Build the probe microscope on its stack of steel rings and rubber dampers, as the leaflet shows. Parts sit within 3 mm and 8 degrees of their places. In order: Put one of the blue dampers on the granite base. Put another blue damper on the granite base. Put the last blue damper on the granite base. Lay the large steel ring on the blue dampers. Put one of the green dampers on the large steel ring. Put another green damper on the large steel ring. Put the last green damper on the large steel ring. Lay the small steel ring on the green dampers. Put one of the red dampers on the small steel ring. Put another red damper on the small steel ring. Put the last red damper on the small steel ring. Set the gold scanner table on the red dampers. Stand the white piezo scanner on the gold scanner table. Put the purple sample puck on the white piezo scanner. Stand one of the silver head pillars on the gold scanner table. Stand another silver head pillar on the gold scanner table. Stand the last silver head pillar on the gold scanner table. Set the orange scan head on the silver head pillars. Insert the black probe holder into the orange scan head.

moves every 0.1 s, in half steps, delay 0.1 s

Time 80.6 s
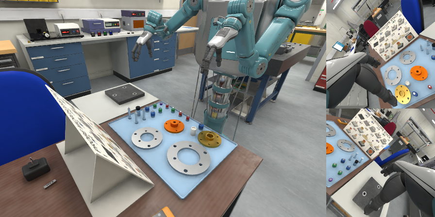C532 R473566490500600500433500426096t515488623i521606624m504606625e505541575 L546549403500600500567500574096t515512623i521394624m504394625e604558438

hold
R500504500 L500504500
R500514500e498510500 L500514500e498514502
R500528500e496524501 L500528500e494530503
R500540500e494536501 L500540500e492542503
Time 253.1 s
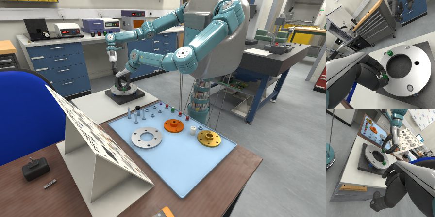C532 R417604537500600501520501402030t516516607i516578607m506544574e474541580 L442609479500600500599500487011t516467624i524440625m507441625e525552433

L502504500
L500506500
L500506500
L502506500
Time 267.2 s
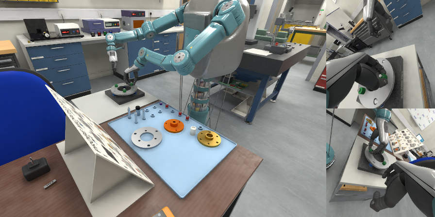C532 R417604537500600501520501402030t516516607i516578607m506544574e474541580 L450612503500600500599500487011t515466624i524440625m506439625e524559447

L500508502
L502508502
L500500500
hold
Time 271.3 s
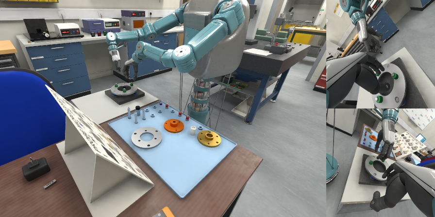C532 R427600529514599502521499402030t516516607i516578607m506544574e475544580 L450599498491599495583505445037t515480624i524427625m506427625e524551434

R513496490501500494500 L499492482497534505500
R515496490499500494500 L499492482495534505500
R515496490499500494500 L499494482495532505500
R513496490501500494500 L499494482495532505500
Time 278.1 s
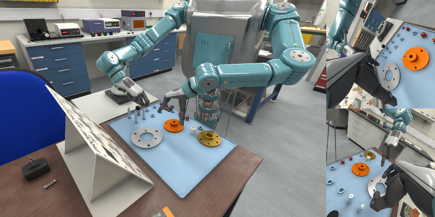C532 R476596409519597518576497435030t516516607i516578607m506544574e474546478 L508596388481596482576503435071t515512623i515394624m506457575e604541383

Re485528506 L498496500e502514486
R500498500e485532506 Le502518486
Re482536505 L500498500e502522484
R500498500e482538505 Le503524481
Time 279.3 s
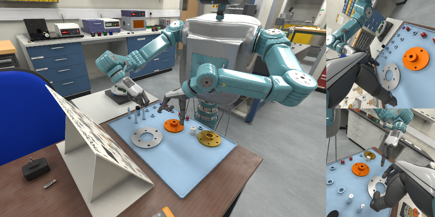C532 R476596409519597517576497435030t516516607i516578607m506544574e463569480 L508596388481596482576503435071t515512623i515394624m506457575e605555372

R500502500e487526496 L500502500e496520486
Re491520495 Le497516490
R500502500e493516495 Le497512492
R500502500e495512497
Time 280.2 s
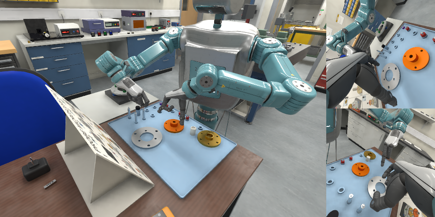C532 R476596409519597517576497435030t516516607i516578607m506544574e460576478 L508596388481596482576503435071t515512623i515394624m506457575e604560368

hold
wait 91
R497504494 L493504495t501492502i500503501
R494506487 L486508490t500486502i499508502
R491510481 L482512487t500484500i499511502
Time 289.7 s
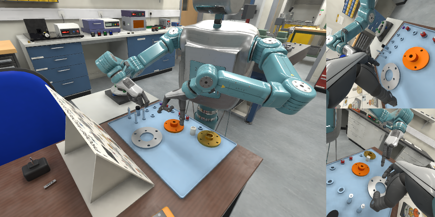C532 R476597409519597518576497435030t516516607i516578607m506544574e460576478 L508597387481596482576503435070t515511623i515395624m506457575e603560368

R491512479 L480514487t500487495i500514498
R491516477 L478514485t500490489i500511495
R490518475 L476516485t501489484i500510490
R488522475 L476520485t500494489i501511484
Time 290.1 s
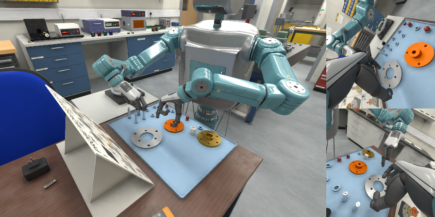C532 R474600405519597518576497435030t516516607i516578607m506544574e461575474 L504599385481597482576503435043t515492620i515411624m506457575e600562369

R490526475 L476526485t500495492i501508489
R492528477 L478530487t500497496i501503492
R495530481 L481532493t500499500i500499501
R500536486 L486534498t500495499i500503500m500500498
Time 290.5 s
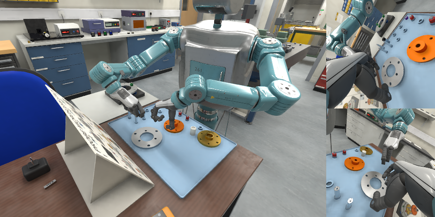C532 R472605399519597518576497435030t516516607i516578607m506544574e464573469 L499605382481597482576503435030t516485608i516422609m506457575e595564371

R505538491 L490538503498500500500t500498499i500501499m500500499
R505538495 L494540503t500495498i500505497m500500498
R506536497 L496538503t500502499i500499498m500500501
R506536497500500502500 L497536505t500502500
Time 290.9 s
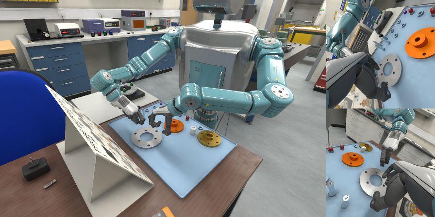C532 R472612397519597518576497435030t516516607i516578607m506544574e466574468 L496612382481596482576502435026t516481606i516424608m506457573e593567373

R506534497 L497534505i500498500
R504530497 L496530503
R502528498 L496526501
R499526496 L496524501
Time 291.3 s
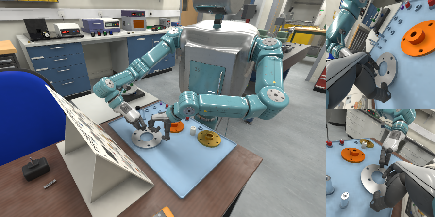C532 R473619397518597518576498435030t516516607i516578607m506544574e468576467 L496619383481596482576503435028t516483607i516423607m506457574e592571375

R500522498 L498520502
R500512500 L500512502
L500504500
hold
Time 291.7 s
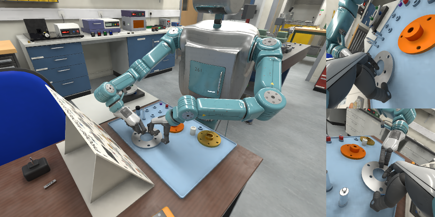C532 R473624396518597518576498435030t516516607i516578607m506544574e469577466 L495623383481596482576502435028t516483607i516423607m506457574e592573376

R500500500
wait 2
R500502498 L498502502
R502504498 L496506503
R503506495 L496510503e496498501
R503510495500502500500 L496510503
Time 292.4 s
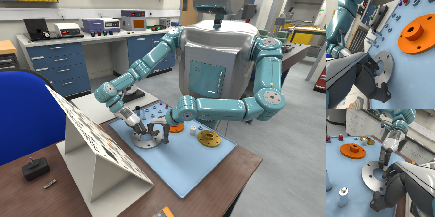C532 R473624396518597518576498435030t516516607i516578607m506544574e469577466 L495624383481596481576503435028t516483607i516423607m506457574e591573376

R503510495 L498510502
R502512498 L498512502
R502512500 L500512500
R500510500 L500510500
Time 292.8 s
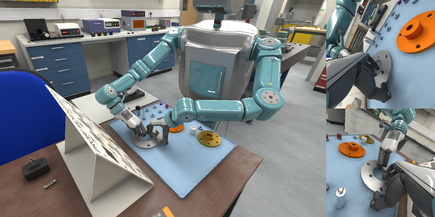C532 R474626395518597518575498434030t516516607i516578607m506544574e470577465 L494626383481596481576502435028t516483607i516423607m506457574e591574377

R500508500 L500510500
R500508500 L500510500
R500508500 L500508500
R500506500 L500506502
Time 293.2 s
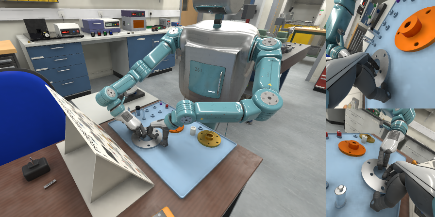C532 R474628395518597518575498434030t516516607i516578607m506544574e471578465 L494629383481596481576502435028t516483607i516423607m506457574e590575377

R500504500 L500504502
R500504500 L500504502
R500506500 L500506500t500501500
hold
R500500500 L500500500
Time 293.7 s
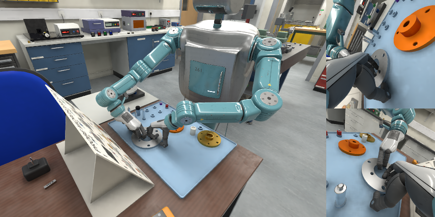C532 R474629395518597518575498434029t516516607i516578607m506544574e471578465 L494629384481596481576502435028t515483606i516423607m506457574e590575378

hold
Rt499499500 Lt501501500
hold
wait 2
R498502502 L498502500500500498500
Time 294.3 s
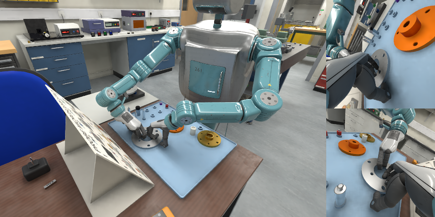C532 R474629395518597518575498434030t516516607i516578607m506544574e471578465 L494629384481596481576502435029t516483607i516423607m506457574e590575377

R498504502502500502500 L498504500
R498506502 L498504500498500498500
R500506502502500502500 Lt501501500
L500504500500500498500
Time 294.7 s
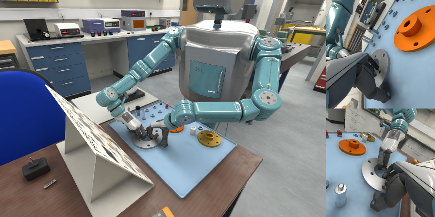C532 R474629396517597519575499434029t515516607i516578607m506544574e471578465 L494629384482596480576501435029t516484607i516423607m506457574e590575378

hold
Rt501499500
Rt501502500i500497500 Lt500498500i500502501
Rt501505499i500495500 Lt500495500i500505501
Rt501505500
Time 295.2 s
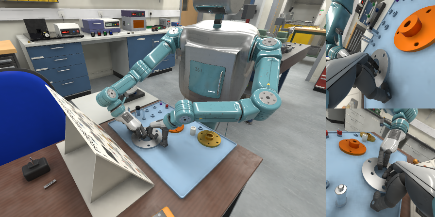C532 R474629396517597519575500434029t515517607i516577607m506544574e471578465 L494629384483597481576501435029t516484607i516423607m506457574e589574378

Rt501505500i501495500 Lt500499500i501505500
Ri500501500 Li501505500
Rt500503499i501495498m500500499 Li501505500
Rt500509498i501490497m500500497 Lt500497499i500502499
Rt501513496i503485494 Lt500490498i501507498m500500497
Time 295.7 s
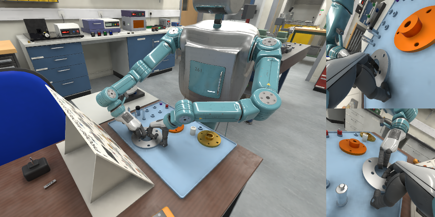C532 R474629396517597519575500434023t517521606i517573607m506544574e471578465 L494629384482597481576501435024t516482607i517429608m506457574e589574378

Rt501513497i502486495m500500497 Lt501485496i502512495
Rt501515496i502485494m500500497 L500504500t501485496i502513495m500500497
Rt501515496i502486494m500500497 Lt501483495i502515494m500500497
Rm500500497 Lm500500497
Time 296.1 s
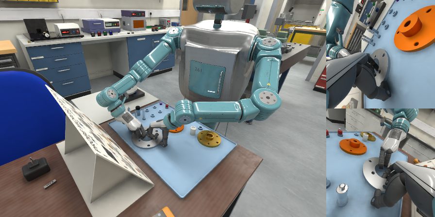C532 R474629396516597520576500435020t516522606i517571607m506544570e471578465 L494629384483597481576500435022t517480607i517429607m506456571e589574378

Rt502515496m500500497 Lm500500497
Lm500500497
Ri502485494m500500497
Lm500500497
Rm500500497
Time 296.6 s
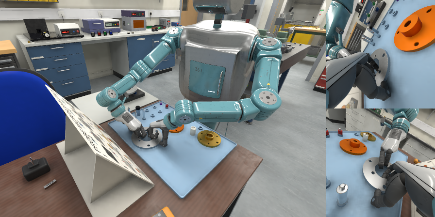C532 R474629396516597520576501435020t516522606i517571608m506544566e471578465 L494629383483597480576500435022t517480607i517429607m506456567e589574378

Lm501500497
hold
Rm500501499
Lm500499499
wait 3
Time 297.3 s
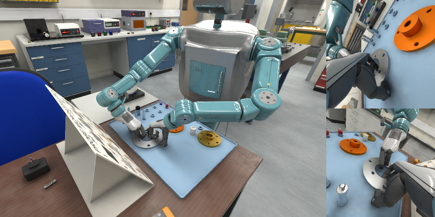C532 R474629396516597520576500435021t516522606i517570608m506545563e471578465 L494629383483597480576500435022t517480607i517429607m507455563e589574378

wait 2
R500502498
R500500498 L498502502
R502498498 L498500502
R501498496
R501496496 L498498502
R499494496 L498496502
R500492498 L498494502
hold
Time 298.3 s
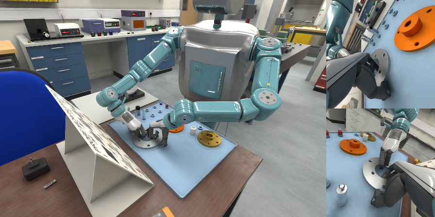C532 R474629396516597520576501435020t516522607i517570608m506545563e471578465 L494629383484597480576500435022t516480607i517430607m507455563e589574378

R500492498 L500492502
L500492502
R500492498
hold
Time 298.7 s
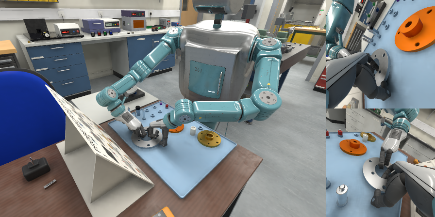C532 R474629396517597520576500435020t516522607i517570608m506545563e471578465 L494628383483597480576500435022t516480607i517429608m507455563e589574377

hold
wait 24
R500488498 L500492502
R500484498 L500486502
R502480498 L500482502
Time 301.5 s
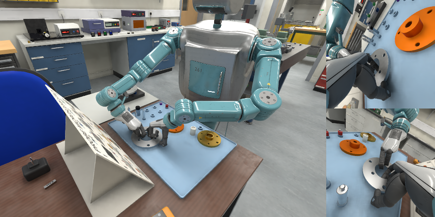C532 R474628396517597520576500435020t516522607i517570608m506545563e471578465 L494628383483597480576500435022t516480607i517429607m507455563e589574377

R502480498 L502482502
R502476498 L500480502
R500474498 L500478502
R500472498 L500476502
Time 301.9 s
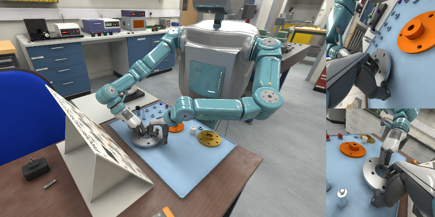C532 R474625396517597520576500435020t516522607i517570608m506545563e470577466 L494625383483597480576500435022t516480607i517429608m507455563e590572377

R502472498 L500476502
R502472498 L500476502
R500472498 L503474504
R500470498 L503474504
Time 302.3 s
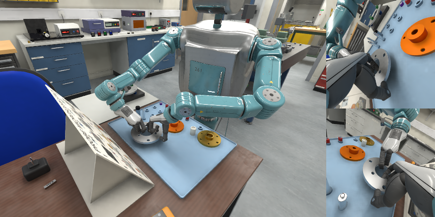C532 R474621396516597520576501435020t517522607i517570608m506545563e469577466 L494621383483597480576500435022t516480607i517430608m507455563e590571376

R500470498 L501472504
R500468500 L501472504
R502468502 L503472506
R503470504 L505472507
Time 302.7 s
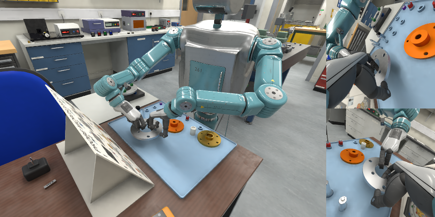C532 R474616396516597520576500435020t516522607i517570608m506545563e468576466 L494616384483597480576500435022t517480607i517429608m507455563e590569375

R503470506 L505472509
R503470508 L506474511
R506472511 L506476513
R506476513 L508480515
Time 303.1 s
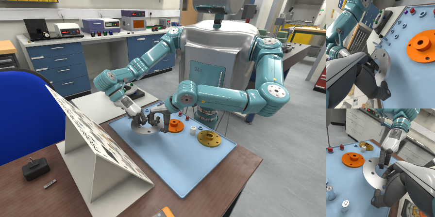C532 R474611398516597520576500435020t516522607i517570608m506545563e466575468 L495611385483597480576500435022t517479607i517429608m507455563e591567374

R508478515 L509482517
R508480515 L509484519
R511482517 L511486521
R511484517 L511488521e509490495
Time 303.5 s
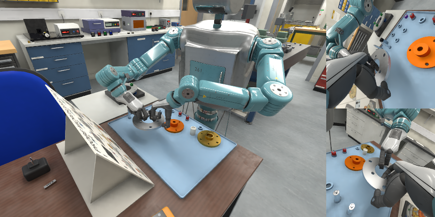C532 R476608401516597520576501435020t516522607i517570608m506545563e465577471 L496607388483597480576500435022t516479607i517429608m507455563e592565373

R510486515 L511490521
R508488515 L509492519
R508490515 L509494519
R508490515 L509494517
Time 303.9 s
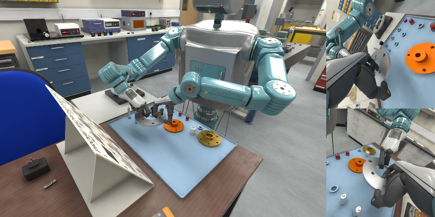C532 R478606404516597520576500435020t516522607i517570608m506545563e464579475 L498606392483597480576500435022t517480607i517429608m507455563e593564372

R508492513 L510494515
R508494511 L508496513
R505494509 L506498511
L503498510
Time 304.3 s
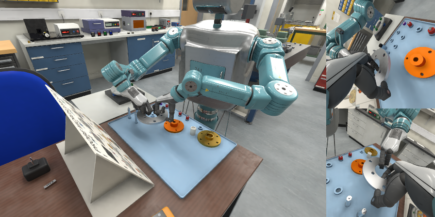C532 R480606407516597520576500435020t516522607i517570608m506545563e463581478 L500605395483597480576500435022t517479607i517429608m507455563e594564372

R500494502
hold
hold
hold
B498496500
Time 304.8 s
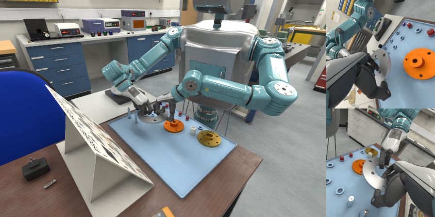C532 R480606408516597520576500435020t516522607i517570608m506545563e463581478 L500605396483597480576500435022t517479607i517429608m507455563e595564372

B494488500
B490478500
B487470500
B483463501
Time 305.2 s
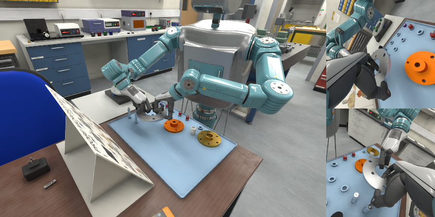C532 R478606413516597520576501435020t516522607i517570608m506545563e461581483 L498605400483597480576500435022t517479607i517429608m507455563e592564377

B480456501
L501496504 B477450501
B475446501
B473442501
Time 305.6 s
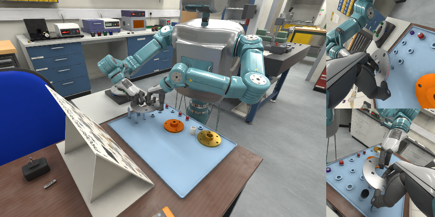C532 R468605431516597520576501435020t516522607i517570608m506545563e451581501 L488605418483597480576500435022t517479607i517429608m507455563e582564394

B472439501
B472438501
B472438500
B472440500
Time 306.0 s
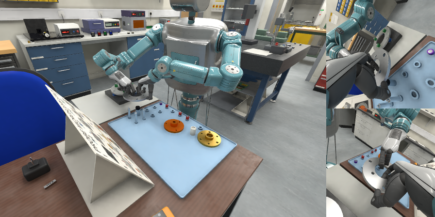C532 R453605456516597520576500435020t516522607i517570608m506545563e436581526 L474605443483597480577500436022t517479607i517429608m507455563e568564420

B473442501
B475446501
B478450501
B480456501
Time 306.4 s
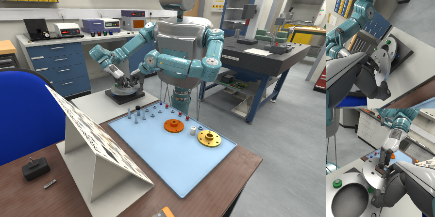C532 R440605480516597520576500435020t516522607i517570608m506545563e422581550 L460605468483597480577500436022t517479607i517429608m507455563e554564444

B483463501
B486471500
B490479500
B494487500
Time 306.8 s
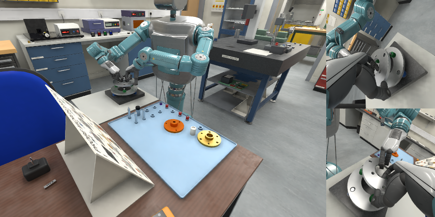C532 R431605496516597520576500435020t516522607i517570608m506545563e413581566 L451605484483597480577500436022t517479607i517429608m507455563e545564461

hold
hold
R502500500500500500500 L502500500500500500500 B500500500
R500502500 L500502500
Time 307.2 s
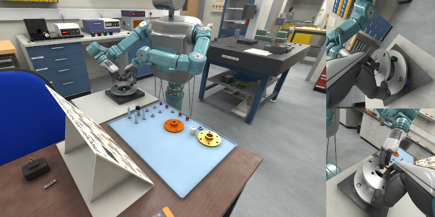C532 R429606499516597520576500435020t516522607i517570608m506545563e411581569 L449605487483597480577500436022t517479607i517429608m507455563e544564464

R498502502 L498502502
R500502500 L500502500
R500504500500500500500 L502504502
R500504500 L502506502
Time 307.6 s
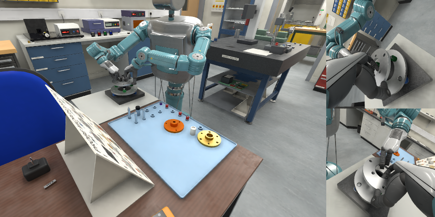C532 R429607499516597520576501435020t517522607i517570608m506545563e412582569 L449606487484597480577500436022t516479607i517430608m507455563e543565464

R500504500 L500506502
R500504500 L500506502
R498504500 L502506502500500502500
R498504500 L502506502
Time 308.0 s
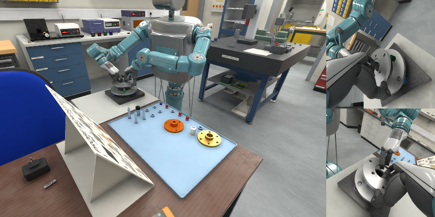C532 R429608500516597520577501436020t517522607i517570608m506545563e412582570 L449608487484597480577500436022t516479607i517430608m507455563e544566464

R498504498500498500500 L500504502502498500500
R498504498 L500504502
R500502500 L502502502
hold
